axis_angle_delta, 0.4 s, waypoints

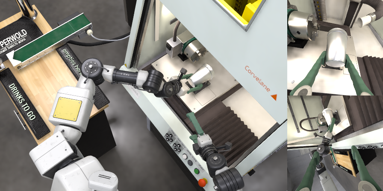R 581 59 429, 26 82 -51, -15 -49 -86, 114. L 795 276 273, 82 -2 -58, -1 -100 2, 60. Camera 153 -231 1776, 23 36 -90, 81 -58 -2

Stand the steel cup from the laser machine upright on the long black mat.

right position: 0.0 0.0 0.0
left position: -2.6 -0.8 5.6; rotation: -0.90 0.00 -0.43 0.6; gripper: 5.0
